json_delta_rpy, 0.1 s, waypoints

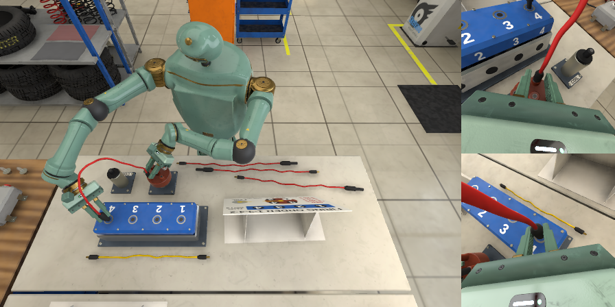R 708 -196 183, 35 60 -72, 87 -49 2, 20. L 494 -136 146, 68 -40 -61, -51 -86 -1, 27. Base. Camera 808 296 957, -52 -13 -84, -26 97 1

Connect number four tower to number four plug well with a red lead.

{"right": {"position": {"x": 0.3, "y": 0.8, "z": -11.1}, "rotation": {"roll": -0.2, "pitch": 0.1, "yaw": -1.0}, "grip": 0.00}, "left": {"position": {"x": 0.5, "y": 0.2, "z": -0.7}, "rotation": {"roll": -0.1, "pitch": -0.1, "yaw": 0.4}}, "base": {"forward": 0.2, "left": -0.5, "turn_left": 0.1}}
